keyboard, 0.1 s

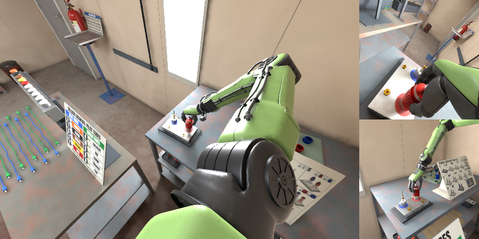R 57 644 524, 0 100 0, -83 0 56, 37, tips 15 20 124, 24 72 125, 6 72 125, -10 43 56. Base. Head -52 50. Camera 1591, 0 77 64, 100 0 0

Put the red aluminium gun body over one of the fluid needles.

> f2 x15
